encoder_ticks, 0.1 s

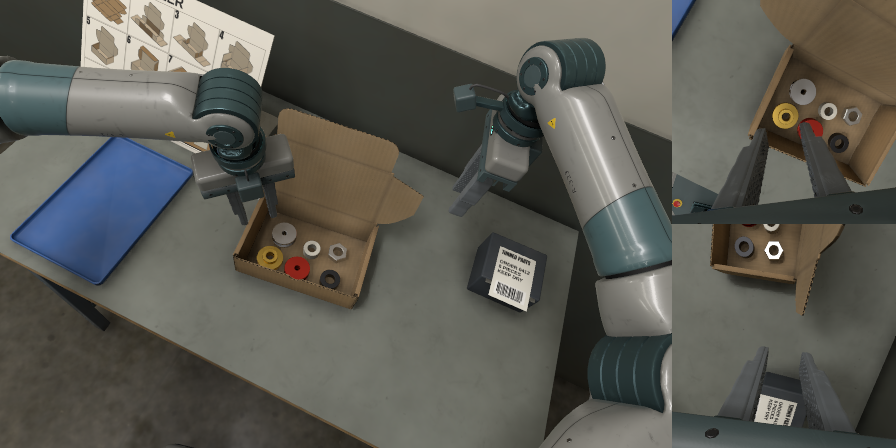R joints 97 42 -80 72 -87 104 -54, 705 -355 243, -2 5 -100, 100 -8 -2, 36. L joints 94 13 -87 92 -91 88 -72, 623 -38 175, 10 -8 -99, 49 -86 12, 37. Torso joints 660. Camera 266 -156 806, 51 -2 -86, 20 -97 14
3146,2528,1132,2870,1060,3232,1430,36,3119,2201,1062,3092,1015,3052,1230,37,660

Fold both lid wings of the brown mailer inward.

3146,2512,1134,2856,1064,3234,1434,36,3118,2248,1081,3100,1038,3052,1308,40,660
